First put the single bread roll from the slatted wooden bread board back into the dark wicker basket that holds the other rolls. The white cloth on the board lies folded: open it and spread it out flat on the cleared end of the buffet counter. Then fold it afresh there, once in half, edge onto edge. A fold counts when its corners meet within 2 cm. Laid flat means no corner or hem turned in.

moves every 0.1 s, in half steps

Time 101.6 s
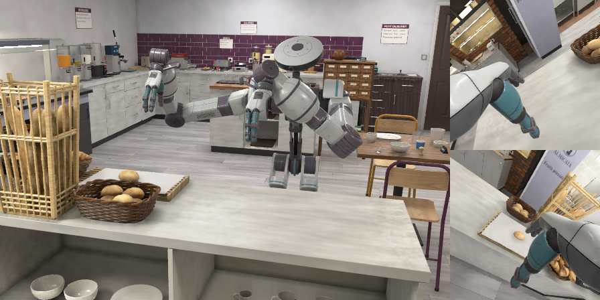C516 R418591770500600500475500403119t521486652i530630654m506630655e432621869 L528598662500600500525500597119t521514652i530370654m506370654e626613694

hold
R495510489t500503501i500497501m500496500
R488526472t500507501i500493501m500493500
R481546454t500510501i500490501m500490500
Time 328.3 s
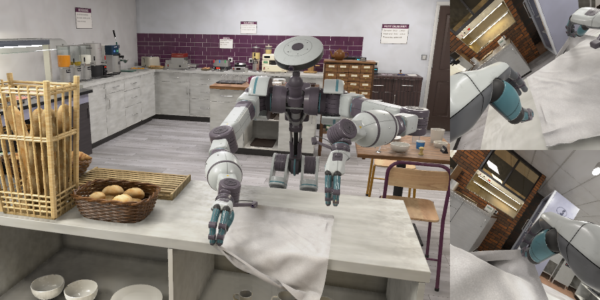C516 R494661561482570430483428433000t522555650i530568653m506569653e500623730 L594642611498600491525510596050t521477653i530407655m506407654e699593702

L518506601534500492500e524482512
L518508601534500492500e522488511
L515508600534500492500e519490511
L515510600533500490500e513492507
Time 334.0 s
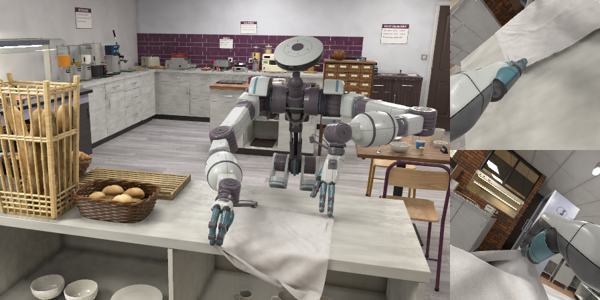C516 R494661561482570430483428432000t521555650i530568653m506569653e500623730 L603659658508594534523465591035t573372592i538323620m506310626e711594709

L506516520
L506516520
L503510514
L502506508
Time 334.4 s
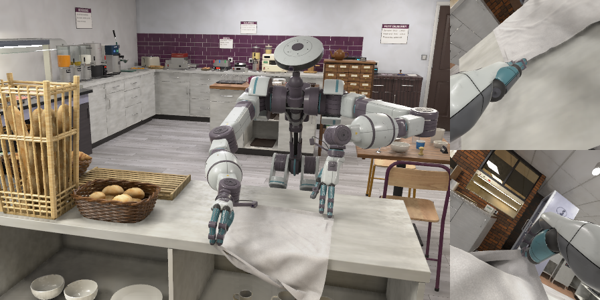C516 R494661561482569430483428433000t521555650i530568653m506569653e499623730 L604662661508594533523466591035t573372592i538323620m506310626e713596711

hold
L501500502
hold
hold
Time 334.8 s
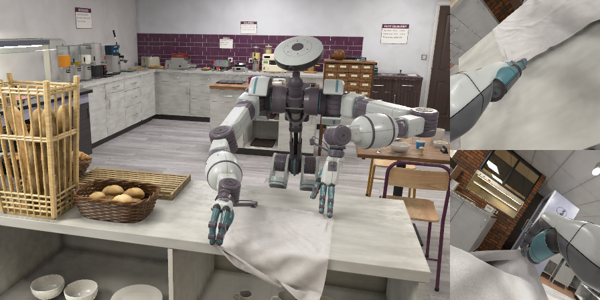C516 R494661561482569430483428433000t521555650i530568653m506569653e499623730 L604662662508594533523466591035t573372592i538323620m506310626e713596711

hold
hold
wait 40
L500502500
L501502502
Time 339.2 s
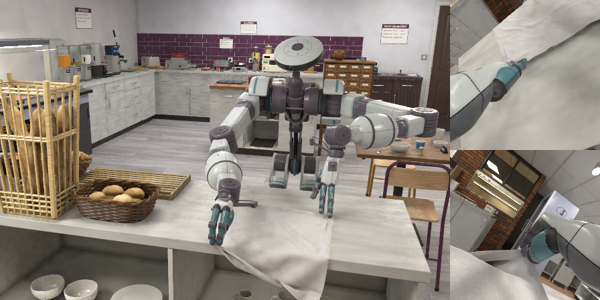C516 R494661561482569430483428433000t521555650i530568653m506569653e499623730 L604662662508594533524466591035t573372592i538323620m506310626e713596711

L500504504
L500504504
L502504504
L502504504
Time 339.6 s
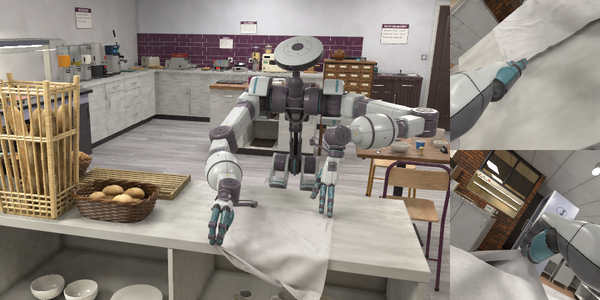C516 R494661561482569430483428433000t521555650i530568653m506569653e500623730 L604663663508594532524467591036t573372592i538323620m506309624e714596711

L502504508
L505502513m500502502
L504498516m500503503
L503498514
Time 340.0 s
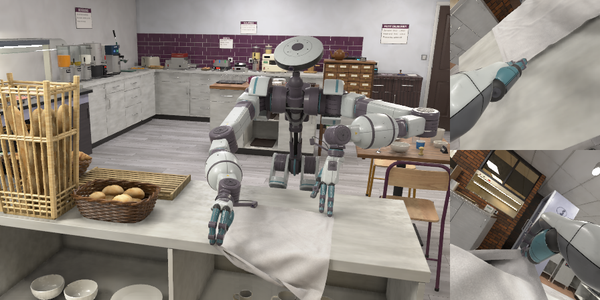C516 R494661561482569430483428433000t521555650i530568653m506569653e499623730 L605663665508594532524467591035t573372592i538323620m506310625e715596712

R500500500 L502498508m500502503
L501498502
hold
hold
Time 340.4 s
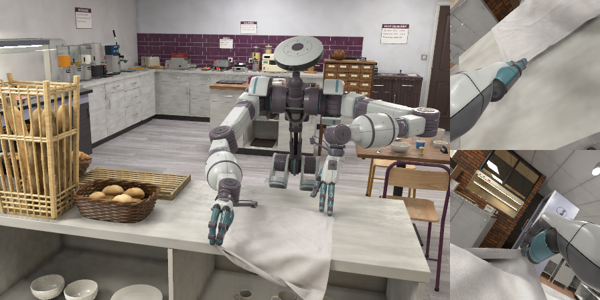C516 R494661561482569430483428433000t521555650i530568653m506569653e499623730 L605662666508594533524466591035t573372592i538323620m506311627e716596712

Lm500501501
hold
Lm500501500
L501502502
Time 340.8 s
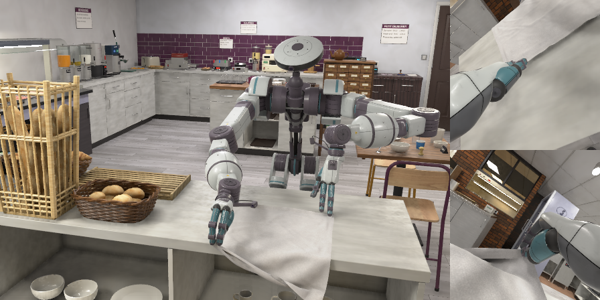C516 R494661561482570430483428433000t521555650i530568653m506569653e499623730 L605662666508594533524466591034t573372592i538323620m506311627e716596712

Rt502508497i500494498m500498499
Rt501496500i500503500m500506500 L501502502
Rt500478503i500515501m500516501 L501504502
Rt500471503i500522501m500518501 Lm500500501
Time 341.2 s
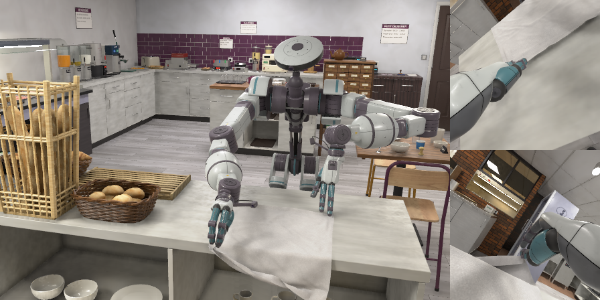C516 R494661561482569430483428433013t522544652i530576653m506579653e499623730 L605663666508594532524467591035t573372592i538323620m506311625e716596712

Rt500473502i500521501m500517501 Lm500500501
Ri500513501m500511501 L501502502
Rt500493500 L499504503
hold
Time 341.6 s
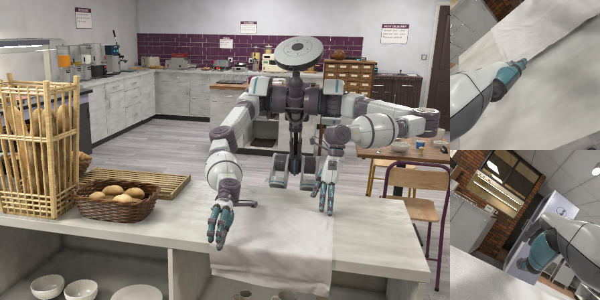C516 R494661561482569430483428433049t522523653i530593655m506593655e499623730 L605663667508594532523467591035t573372592i538323620m506309625e716596713

Lm500502502
hold
L501504502
hold
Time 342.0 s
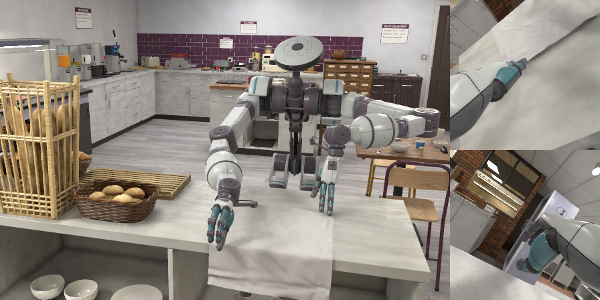C516 R494661561482569430483428433050t521522653i530593655m506593655e499623730 L605663667508594532523467592036t573372592i538323620m506309624e716596713

Lm500503503
hold
L501504502
Lm500503504
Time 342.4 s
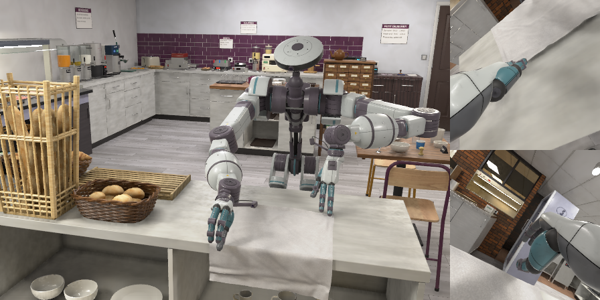C516 R494661561482569430483428433050t521522653i530593655m506593655e499623730 L605663667508595532524467592035t573372592i538323620m506310624e716596713

hold
hold
L501504502m501504504
Lm501504504
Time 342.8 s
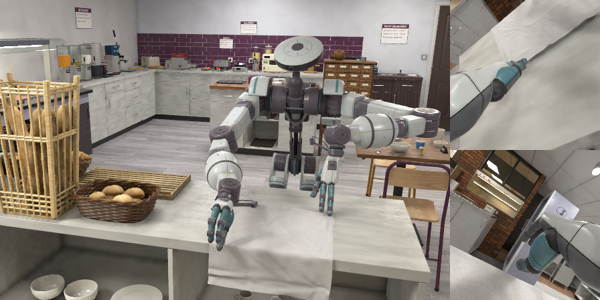C516 R494661561482569430483428433050t521522653i530593655m506593655e499623730 L605663667508595531524468592035t573372592i538323620m506310625e716597713

hold
Lm500504505
L501506502
hold
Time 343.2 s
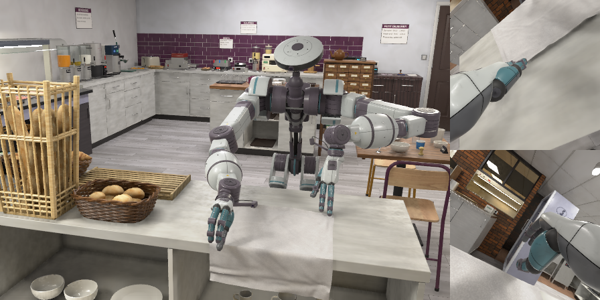C516 R494661562482569430483428433050t521522653i530593655m506593655e499623730 L605663667508595531524468592035t573372592i538323620m506310625e717597713

hold
hold
hold
Lm501504505
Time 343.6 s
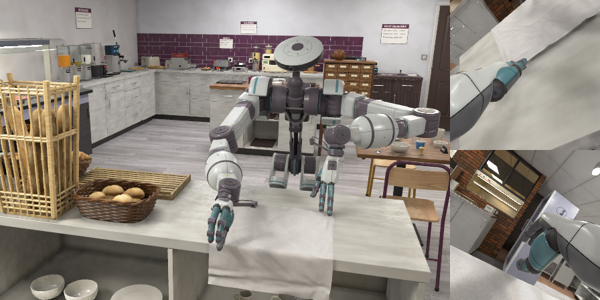C516 R494661561482569430483428433050t521522653i530593655m506593655e499623730 L605663667508595531524468592035t573372592i538323620m506310625e717597713

hold
L501506502
hold
Lm501505505
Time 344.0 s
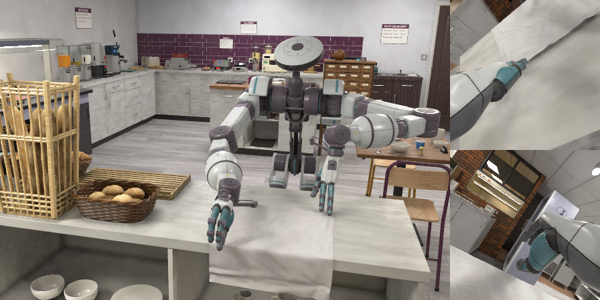C516 R494661562482569430483428433050t521522653i530593655m506593655e499623730 L605663668508595531524469592035t573372592i538323620m506310625e717597713

R500496500
R500476509
R501452520
R504428534502500499500e420456527
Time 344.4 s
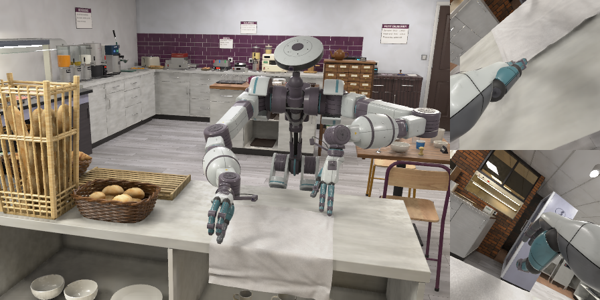C516 R495654564482569430483428433050t521522653i530593655m506593655e493622732 L605663667508595530524469592035t573372592i538323620m507310626e717597713

R508422550507500496500
R512438572517500494500 Lm500505505
R518466592526500494500
R521482599532498493500e419436548
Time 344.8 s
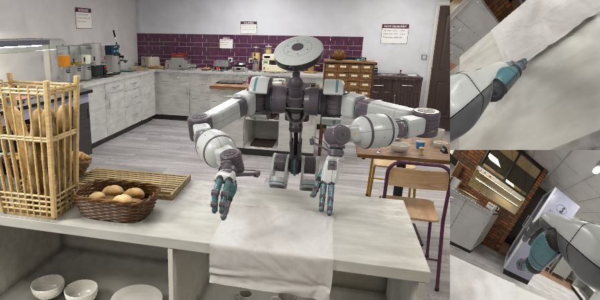C516 R498642581484578439480437425050t521523653i530593655m506593655e474611741 L605663667508595531524469592035t573372592i538323620m506311625e717597713

R522490601534498492500e431436544
R523492603536500491500e442442541 L503506501
R523496603536500491500e449452542
R524492600534500492500e458454537
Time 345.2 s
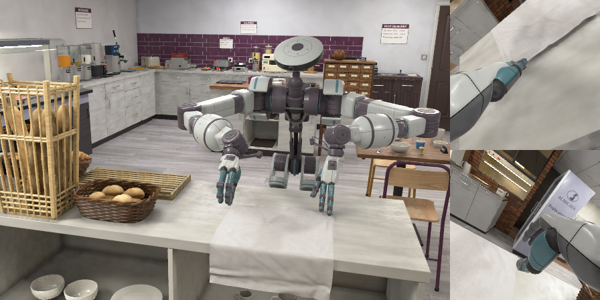C516 R503641604489590458477457413050t521523653i530593655m506593655e460600751 L605663668508595531524469592035t573372592i538323620m507311626e717597713

R524498600536500491500e463460537 Lm500504505
R524500600536500491500e469466532
R524502600534500492500e470472533
R524504600531500491500e474476529
